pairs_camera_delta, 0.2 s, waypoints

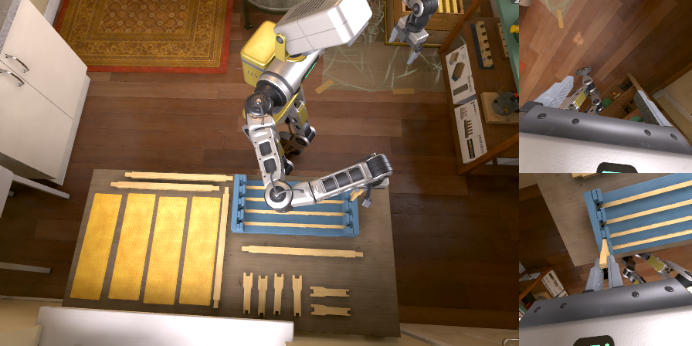R 341 53 1080, 4 33 94, -100 -2 5, 9. L 556 -483 1245, 4 33 94, 45 84 -31, 110. Base. Camera 1293, -5 -33 -94

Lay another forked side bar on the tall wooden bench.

R: position x=+1 y=+27 z=-8 rotation rx=-2.9 ry=-4.6 rz=-4.6 grip=-9 | L: position x=+0 y=+0 z=+0 | base forward=+0 left=+0 turn_left=+0.0
